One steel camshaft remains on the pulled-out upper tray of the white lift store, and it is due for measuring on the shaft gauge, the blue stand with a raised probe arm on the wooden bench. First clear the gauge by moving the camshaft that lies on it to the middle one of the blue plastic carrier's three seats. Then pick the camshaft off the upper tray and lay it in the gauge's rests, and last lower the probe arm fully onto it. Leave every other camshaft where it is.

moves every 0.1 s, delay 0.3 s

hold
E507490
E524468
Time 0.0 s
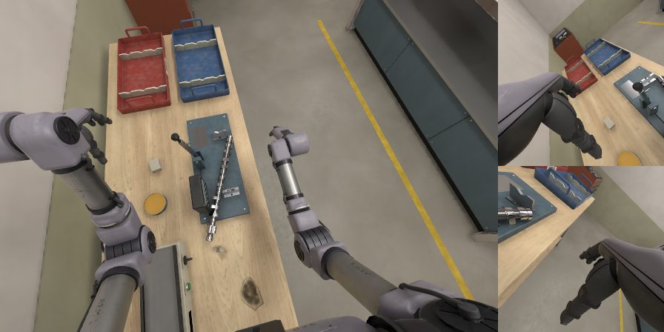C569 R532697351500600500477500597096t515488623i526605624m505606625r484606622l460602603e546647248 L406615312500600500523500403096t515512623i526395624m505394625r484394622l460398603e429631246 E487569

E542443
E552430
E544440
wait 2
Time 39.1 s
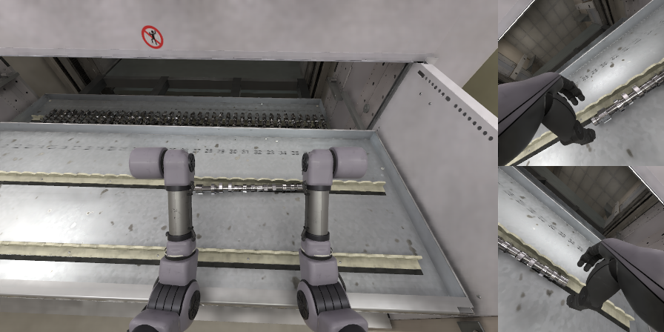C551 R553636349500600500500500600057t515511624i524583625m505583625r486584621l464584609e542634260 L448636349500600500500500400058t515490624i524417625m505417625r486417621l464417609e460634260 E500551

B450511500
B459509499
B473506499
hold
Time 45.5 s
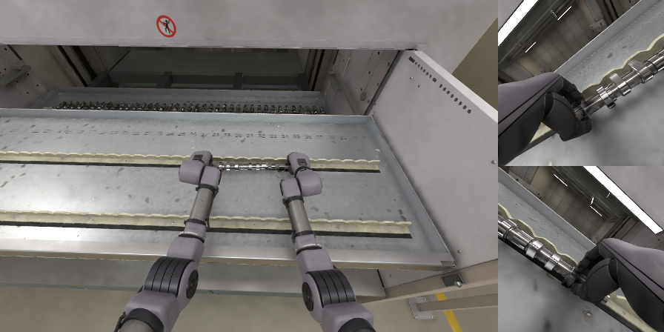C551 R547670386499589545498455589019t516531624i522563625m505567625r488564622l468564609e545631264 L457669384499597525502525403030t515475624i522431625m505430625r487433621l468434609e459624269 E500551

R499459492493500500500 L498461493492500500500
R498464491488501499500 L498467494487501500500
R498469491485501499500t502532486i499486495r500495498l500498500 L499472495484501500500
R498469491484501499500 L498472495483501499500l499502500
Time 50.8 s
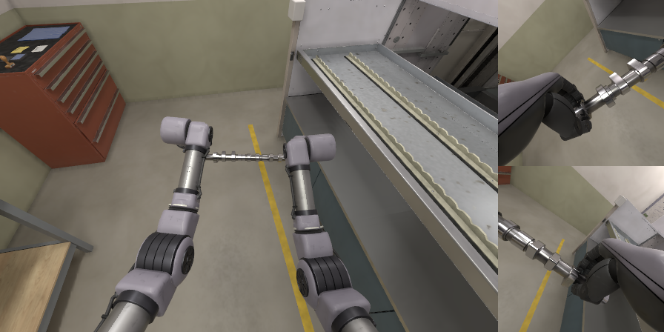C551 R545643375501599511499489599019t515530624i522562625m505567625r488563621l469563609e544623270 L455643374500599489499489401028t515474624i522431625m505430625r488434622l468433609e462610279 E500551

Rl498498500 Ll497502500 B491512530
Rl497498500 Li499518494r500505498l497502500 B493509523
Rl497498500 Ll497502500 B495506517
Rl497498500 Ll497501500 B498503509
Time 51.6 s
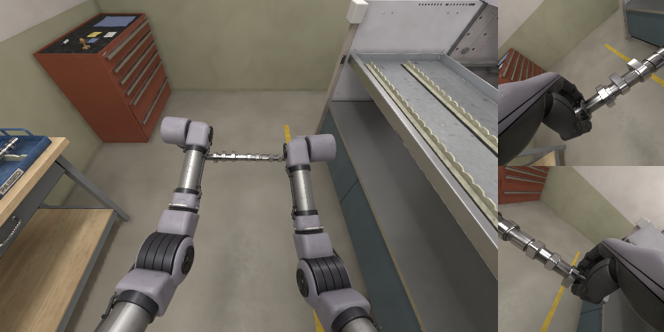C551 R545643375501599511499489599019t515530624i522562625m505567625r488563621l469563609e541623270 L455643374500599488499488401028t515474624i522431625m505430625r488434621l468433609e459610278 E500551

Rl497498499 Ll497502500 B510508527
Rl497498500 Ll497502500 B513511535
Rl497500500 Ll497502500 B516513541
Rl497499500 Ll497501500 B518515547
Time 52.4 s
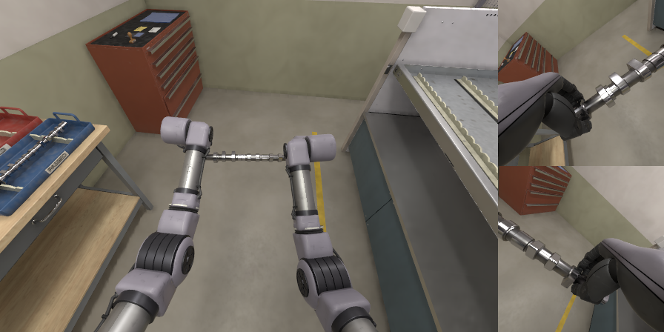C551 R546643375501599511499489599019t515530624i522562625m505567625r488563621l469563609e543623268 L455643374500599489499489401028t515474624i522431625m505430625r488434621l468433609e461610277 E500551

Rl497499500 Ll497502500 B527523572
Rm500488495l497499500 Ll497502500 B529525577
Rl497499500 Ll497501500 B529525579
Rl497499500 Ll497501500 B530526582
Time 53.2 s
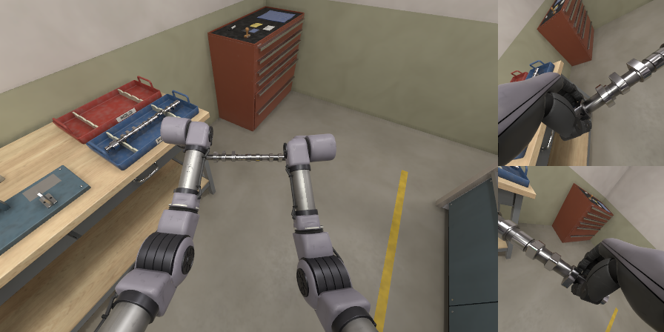C551 R546643375501599511500489599019t515531624i522562625m505567625r488563621l469563609e544623267 L456643374500599489499489401028t515474624i522431625m505430625r488434621l468433609e462610277 E500551

Rl496499500 Ll497502500 B533529588
Rl496499500 Ll497502500 B532528587
Rl496499500 Ll497502500 B532527586
Rl496499500 Ll497502500 B531527584
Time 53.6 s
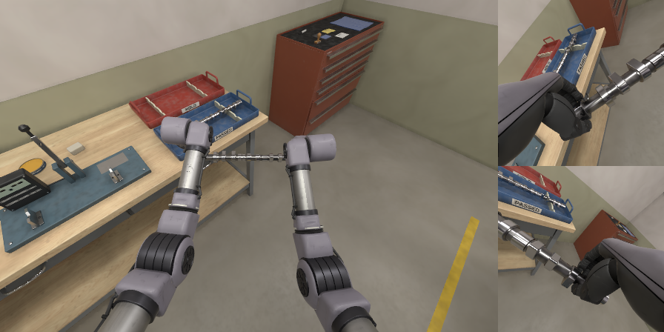C551 R546643375501599511500489599019t515531624i522562625m505567625r488563621l469563609e545623267 L455643374500599489499489401028t515474624i522431625m505430625r488434621l468433609e463610277 E500551

Rl496499500 Lt503470489l497502500 B530526581
Rl496499500 Ll497502500 B529525578
Rl496499500 Li499518495l497502500 B527524574
Rl496499500 Li499518495l497502500 B526522569
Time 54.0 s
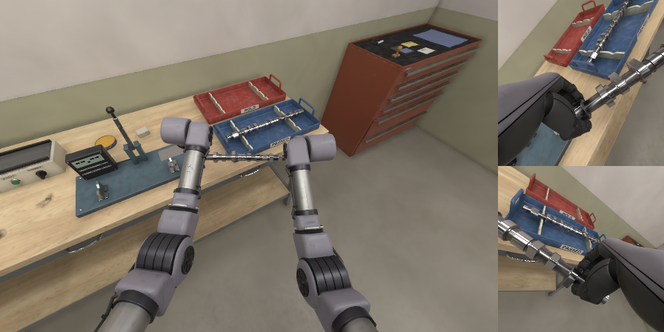C551 R546643375501599511500489599019t515531624i522562625m505567625r488563621l469563609e544623267 L455643374500599489499489401028t515474624i522431625m505430625r488434621l468433609e462610277 E500551

Rl496500500 Li499518495l497502500 B525521566
Rt503532486l496500500 Ll497502500 B523518559
Rl496499500 Ll497502500 B520516553
Ll497502500 B518515548
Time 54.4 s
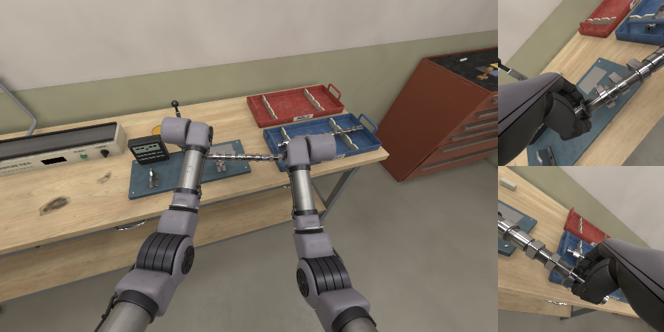C551 R545643375501599511500489599019t515531624i522562625m505567625r488563621l468563609e544623267 L455643374500599488499488401028t515474624i522431625m505430625r488434621l468433609e462610277 E500551

Ll497502500 B516513543
Ll497502500 B514511536
Ll497502500 B511509529
Ll497502500 B509507522
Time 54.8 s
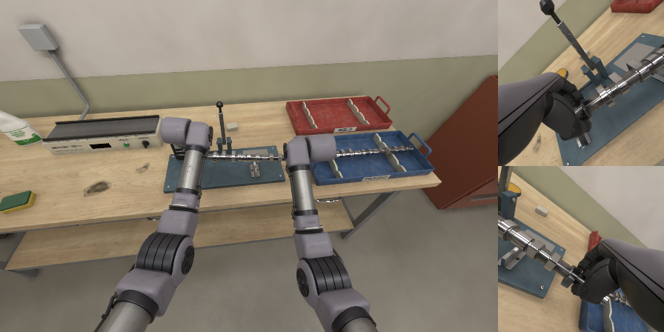C551 R545643375501599511500489599019t515531624i522562625m505567625r488563621l468564609e543623268 L455643374500599488499488401028t515474624i522431625m505430625r488434621l468433609e461610277 E500551

Ll497502500 B506504515
Ll497502500 B503502508
Ll497502500
Ll497502500
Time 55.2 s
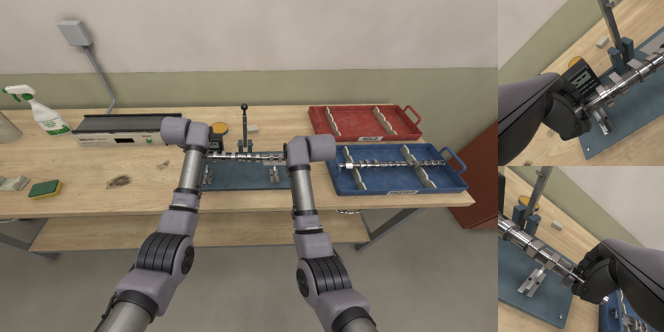C551 R545643375501599511500489599019t515531624i522562625m505567625r488563621l468564609e542623269 L455643374500599488499488401028t515474624i522431625m505430625r488434621l468433609e459610278 E500551

Ll497502500
Lt504470489l497502500
L499495503501499500500l497502500
Ll497502500
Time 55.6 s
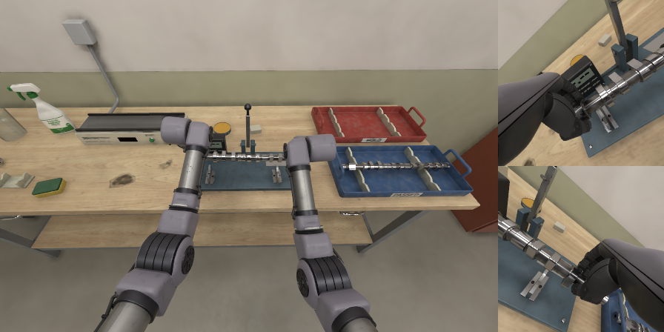C551 R546643375501599511500489599019t515531624i522562625m505567625r488563621l468564609e541623270 L455643374500599488499488401028t515474624i522431625m505430625r488434621l468433609e459610278 E500551

Ll497502500
Ll497502500
Ll497502500
Lr500505499l497502500
R499497502 L499498502r500505499l497502500
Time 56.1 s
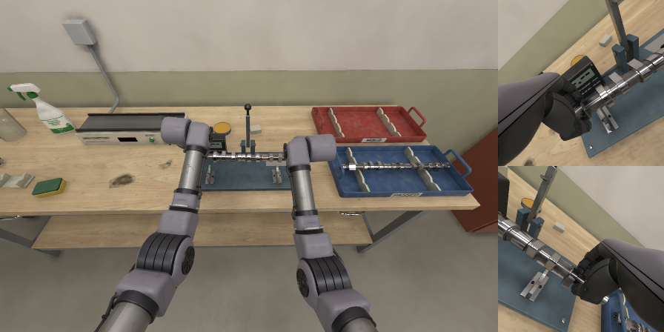C551 R546643375501599511500489599019t515531624i522562625m505567625r488563621l468564609e541623270 L455643374500599489500489401028t515474624i522431625m505430625r488434621l468433609e459610278 E500551

R493504504 L493506502l497502500
R487514505500499499500 L488516502500499499500l497502500
R487523505 L487525502l497502500
R490528504 L490529503r500505498l496502500
R496525503 L497526503501499499500l496502500
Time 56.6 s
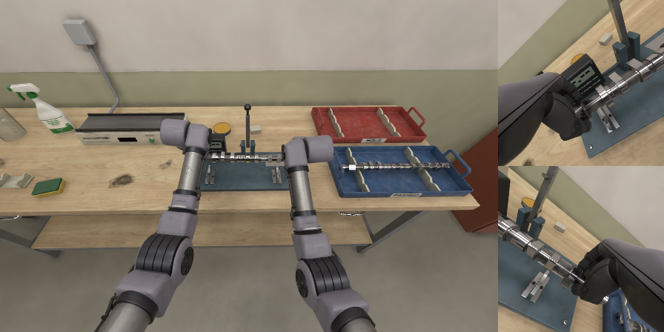C551 R544645375501599511499489599019t515531624i522562625m505567625r488564621l468564609e540623269 L454645374500599489500489401028t515474624i522431625m505430625r488434622l468433609e458611277 E500551

R499521502 L500521503l496502500
R500514502 L501514503r500504499l496502500
R499509502 L501509503r500504499l496502500
R499506504 L500507503i499518495r500504499l496502500
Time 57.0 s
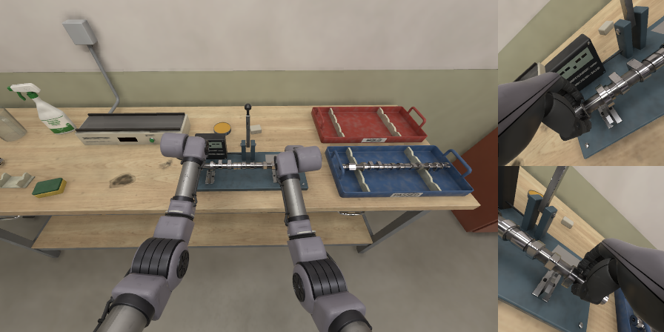C551 R541659376502599511498489599019t515531624i522562625m505567625r488564621l468564609e539625267 L451659374502599489500489401028t515474624i522431625m505431625r488434621l468433609e455614276 E500551

R500505503i500488496r500494498 L500506502i499518495l496502500
R500501502 Ll496502500
L501498502i499517495l496502500
R500500502 Li499517495r500504499l496502500
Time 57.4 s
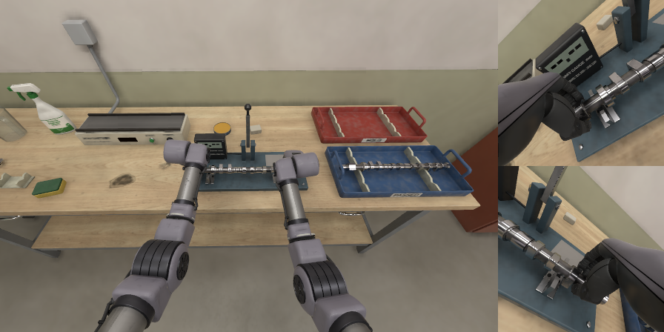C551 R540663376501599511498489599019t515530624i522562625m505567625r488563621l468564609e539625267 L451664374502599489500489401028t515474624i522431626m505431625r488434621l468433609e455615276 E500551

Li499517495r500504499l496502500
R500495502500500500500 L500495502i499517495r500504499l496502500
Li499517495r500504499l496502499
Li499517495l496503499
Li499517495l496502500
Li499517495l496501500
Li499517495l496501500
Li499517495r500504499l496502500
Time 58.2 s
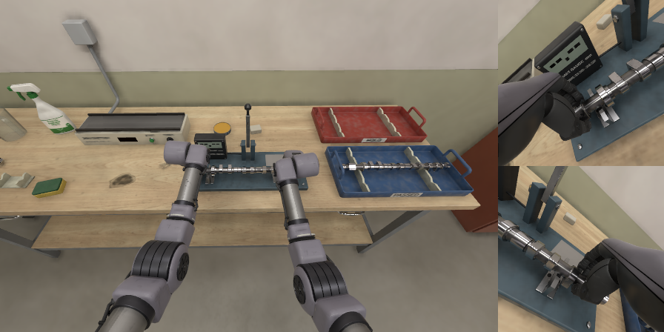C551 R541663376502599511498489599019t515530624i522562625m505567625r488563621l468564609e539626267 L451664374502599489500489401027t515474624i522432625m505431625r488434621l468433609e455615275 E500551

Li499517495r500504499l496502500
R500499502t503529489i500490497m500489496r500495498 L500499502t504473491i499515495m500507497r500504499l497501500
Rt501514496i500495499m500495498r500498499 Lt502487497i500507498m500503499r500502499l498501500
Rt500500499i500501500m500501500r500501500 Lt500501500i500499500m500499500r500499500l500499500
Rt500500499l500501500
Rt500501500i500501500m500501500r500501500 Li500499500m500499500r500499500l500499500
Rt500501500i500501500m500501500r500502500l500502500 Lt500499500i500499500m500499500r500499500l500498500
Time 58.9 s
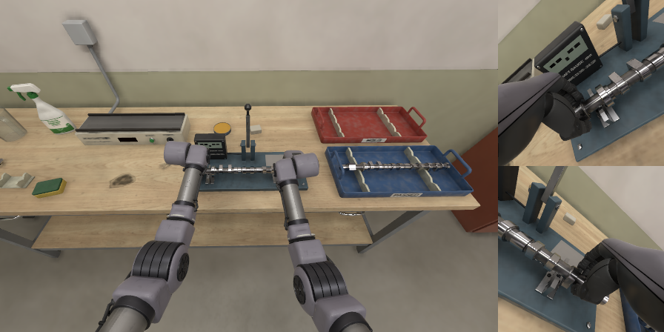C551 R541663376502599512498488599020t515529624i522562626m505567625r488563621l468564609e539626267 L451665374502599489500489401028t515475624i522431625m505431625r488434621l468433609e455616275 E500551

Rt500501500i500503500m500503500r500503500l499503500 Lt500500499i500498500m500498500r500498500l499497500
Rt500496499i501508500m500506500r499506500l499506500 Lt500504499i501495500m500495500r499493500l499494500
Rt500492499i501511499m500509500r499508500l498509501 Lt501508500i501492500m500491500r499489500l498492500
Rt500488500i501511500m500510501r499510500l498511501 Lt501510500r499490500l498492501
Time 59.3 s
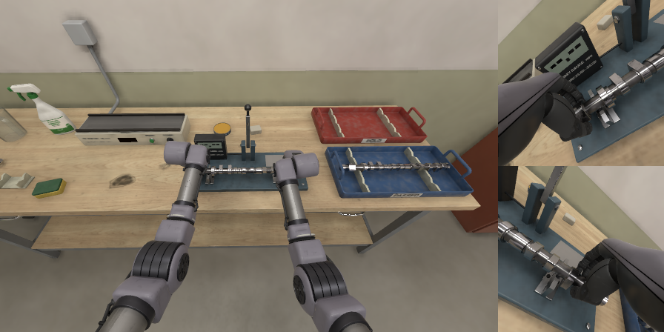C551 R541663376502599512499488599025t515526624i522564626m505568625r488565621l468565609e539626267 L451664374502599490501490401033t515478624i523429626m505429625r487433621l467431609e455616275 E500551

Ri501509500m500509500r499509500l498509500 Lt500505501m500496500
Rt500496500m500505500
R500500500t500499500i500502500m500501500 Lt500499500m500501500
R501493500m500498500 L500494501
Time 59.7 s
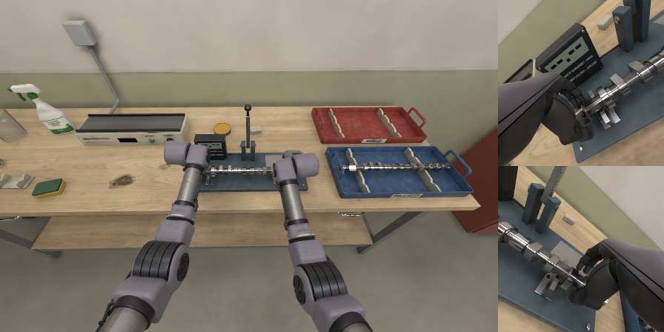C551 R540663377502599512498488599046t515516624i523576625m505579625r487575621l466577610e539626267 L451664374502599489501489401050t515486624i523422626m505420625r486421621l465421609e455616275 E500551

R501483499m500497500 L499484501t500499500
R501472498 L499473502
R500465495 L500467501
R499457493 L500461498
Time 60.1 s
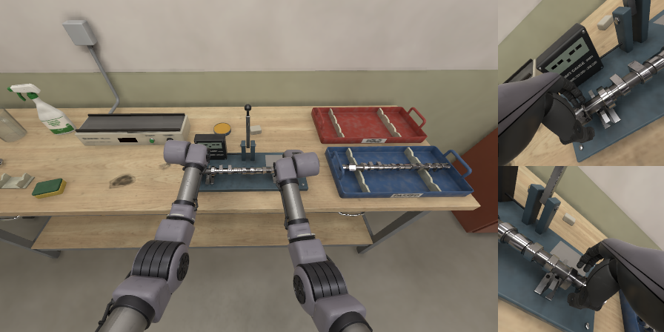C551 R541661376502599512498488599051t515514624i523579625m505581625r486579621l465580609e539626267 L451663374502599489501489401050t515486624i523421625m505421625r486420621l465420610e455615275 E500551

R499451491t500501500l500498500 L499458494
R500449494500498500500t500502500i500499500r500498501 L493464483501500500500
R501450499501496500500t500507500i500497500m500498500 L486475471503500501500
R503452508503494501500t500502500i500498500 L480485460503500501500
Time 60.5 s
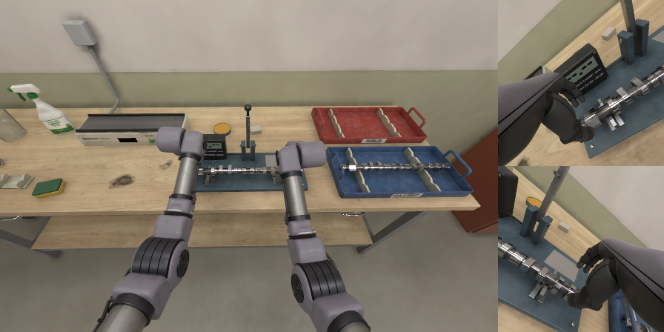C551 R541645374502599512498488599051t515514624i523579625m505579625r486579621l465580609e538625267 L450648374502599490501490401050t515486624i523421625m505421625r486420621l465420610e455613276 E500551

R504454518504492501500t500504500i500497500 L477487456503500501500
R506455526505490501500t500498500i500499500 L476488457503500500500
R508455529506489502500i500501500 L477489458503500500500
R508458528506490502500i500501500 L481492465502501501500
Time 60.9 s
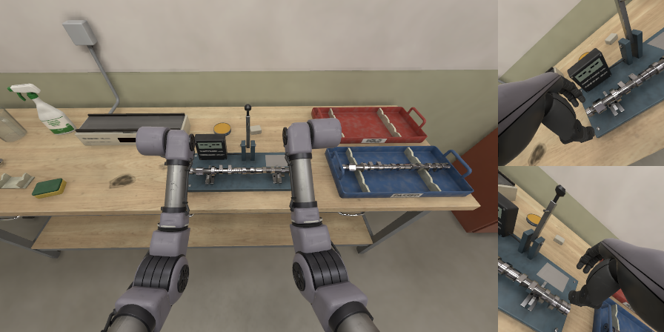C551 R541625375500599515492485599045t515518624i523577625m505578625r487577622l465578609e538618272 L444638361501600495501495400050t515486624i523421625m505421625r486420621l465420610e454623271 E500551

R508459528506490502500 L486494473502501500500
R506464525505492502500 L491497484501500500500
R505473519504494501500
R503484511503496501500 L499500499
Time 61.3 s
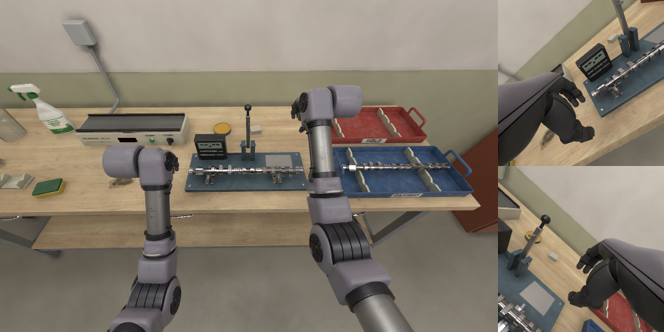C551 R544607387495597522478477595046t515516624i523577625m505577625r487577622l465578609e546603281 L436633345500600500500500400050t515486624i523421625m505421625r486420621l465420610e449634261 E500551

hold
hold
hold
hold
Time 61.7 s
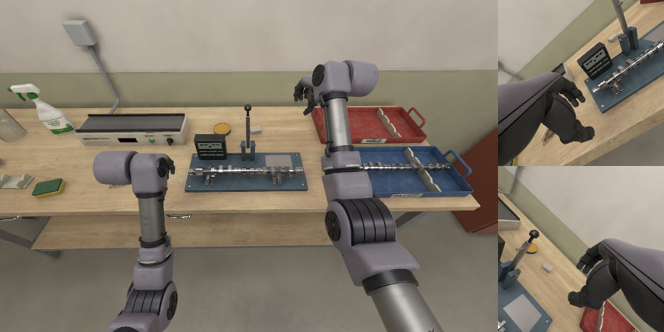C551 R546596394492596526470473592046t515516624i523577625m505577625r487577622l465578609e550587286 L434633343500600501501501400050t515486624i523421625m505421625r486420621l465420610e446636259 E500551

L500500500
hold
R499501498 L500502499
hold
hold
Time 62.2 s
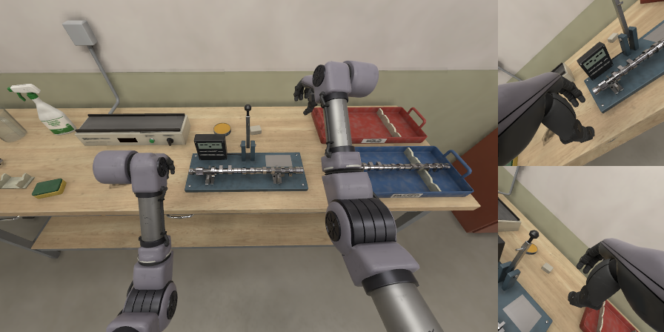C551 R546597394491596526471472591046t515516624i523577625m505577625r487577622l465578609e551588286 L434633343500600501501501400050t515486624i523421625m505421625r486420621l465420610e446636259 E500551

hold
B501501501
B505508511
B511521529
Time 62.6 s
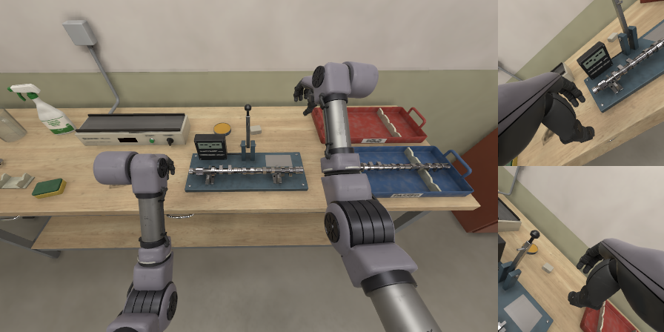C551 R545597394491596526471472591046t515516624i523577625m505577625r487577622l465578609e550589286 L434633343500600501501501400050t515486624i523421625m505421625r486420621l465420610e446636259 E500551

B516532543
B517536548
B514528538
B507514519
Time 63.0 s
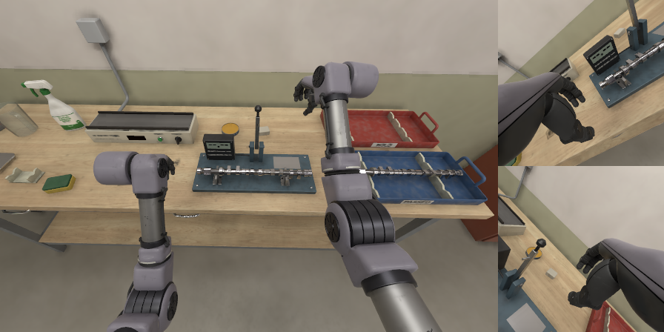C551 R546597394491596526470472591046t515516624i523577625m505577625r487577622l465578609e553588284 L435634342500600500501500400050t515486624i523421625m505421625r486420621l465420610e449636259 E500551

hold
hold
hold
hold
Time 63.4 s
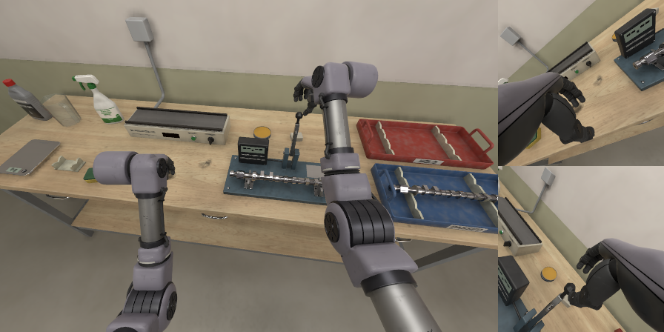C551 R545597394491596526471472592046t515516624i523577625m505577625r487577622l465578609e551588286 L434633343500600501501501400049t515486624i523421625m505421625r486420621l465420610e447637258 E500551

hold
hold
hold
hold
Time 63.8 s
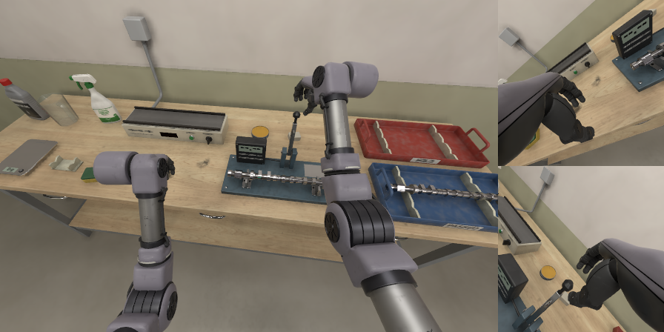C551 R545597394491596526471472591046t515516624i523577625m505577625r487577622l465578609e550589286 L434633343500600501501501400049t515486624i523421625m505421625r486420621l465420610e446636259 E500551

R499511505
R498521509
R497527511
R498525510
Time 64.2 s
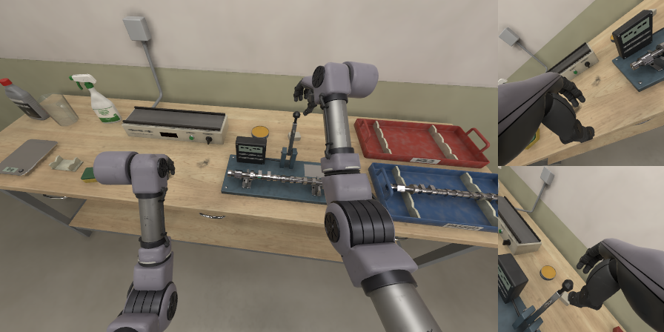C551 R545597394491596527471472591046t515516624i523577625m505577625r487577622l465578609e550589286 L434633343500600501501501400049t515486624i523421625m505421625r486420621l465420610e446636259 E500551

R499523508
R499519506
R499511504
hold
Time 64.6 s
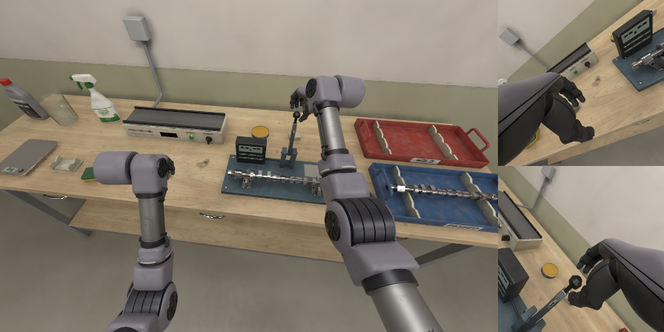C551 R544608398491596526470473591046t515516624i523577625m505577625r487577622l465578609e550587286 L434633343500600501501501400049t515486624i523421625m505421625r486420621l465420610e446636259 E500551

hold
Rt500501500i500498500m500498500r500498500l501497500
Rt500505500i500495500m500495500r500494500l501494500
Rm500495500l501494500
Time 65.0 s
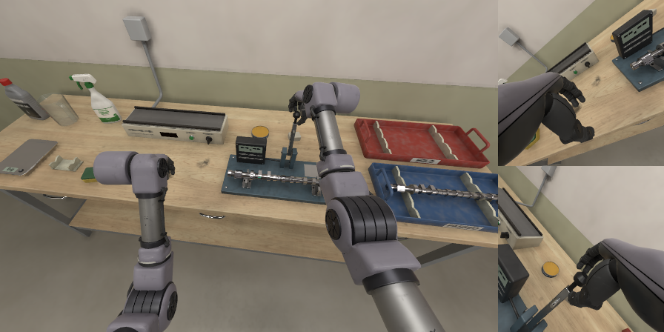C551 R544612399491596526471472591046t515516624i523577625m505577625r487577622l465578609e550586286 L434633343500600501501501400049t515486624i523421625m505421625r486420621l465420610e446636259 E500551

Rt500504500i500495500m500495500r501494500l501494500
Rt500504500i500495500m500495500r501494500l501495500
Ri500495500m500495500r501494500l501495500
Rt500504500i500495500m500495500r501494499l501495500
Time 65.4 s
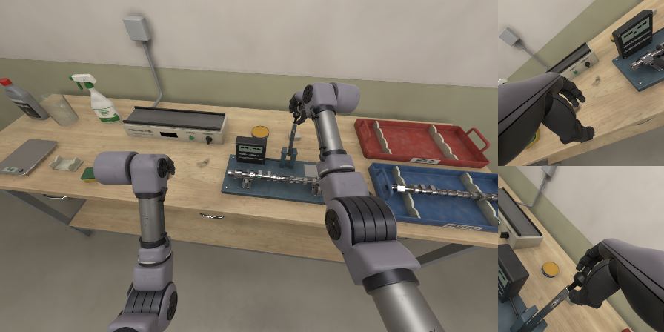C551 R544612399491596526471472591037t515520624i523573625m505572625r487572622l467572609e550586286 L434633343500600501501501400049t515486624i523421625m505421625r486420621l465420610e446636259 E500551

Rt500504500i500495500m500495500r501494499l501496500
Rt500504500i500495500m500495500r500494500l501496500
Rt500504500i500495500m500495500l501496500
Rt500504500i500495500m500495500r500495500l501496500
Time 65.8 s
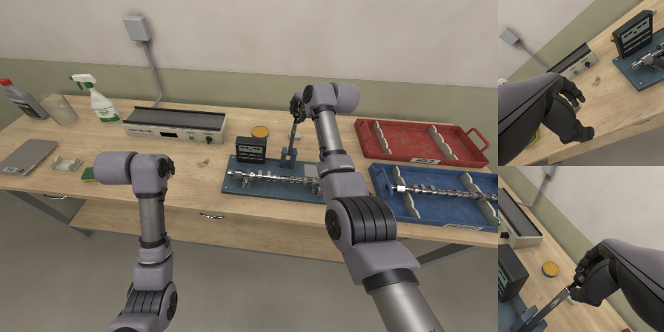C551 R544612399491596526471472591027t515524624i522566625m505566625r488564622l468566609e550586286 L434633343500600501501501400049t515486624i523421625m505421625r486420621l465420610e446636259 E500551

Rt500504500i499494500m500495500r500495500l501496500
Rt500499500i500500499m500495500r500495500l501496500
Rt500504499i500497499m500499499l501495500
Rt501509498i500496499r500499500
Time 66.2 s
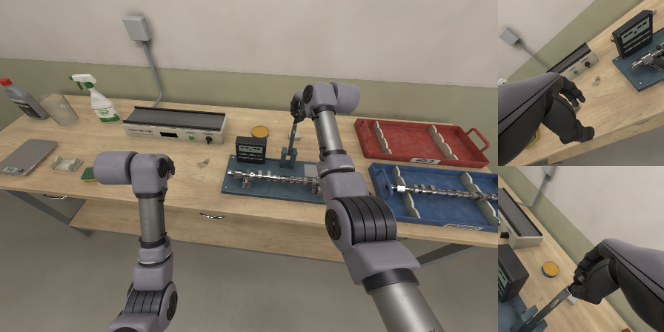C551 R544612399491596526471472591018t515528624i522561626m505560626r488558622l469561609e550586286 L434633343500600501501501400049t515486624i523421625m505421625r486420621l465420610e446636259 E500551

Rt501511498i500495499
Ri500494498m500498499
R500499500i499493498m500496499r500499500l500499500
hold
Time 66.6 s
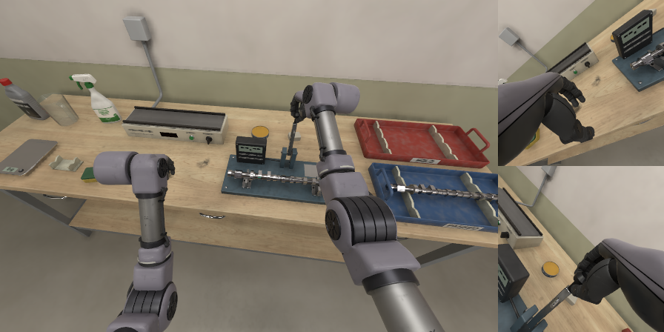C551 R544612399491596526471472591015t515530624i522561626m505560625r489554622l470555609e550586286 L434633343500600500501500400049t515486624i523421625m505421625r486420621l465420610e446636259 E500551

R499499496502500500500m500497499
R498498486504500501500
R498498477507500502500
R496500467510500504500
R495503459512499504500
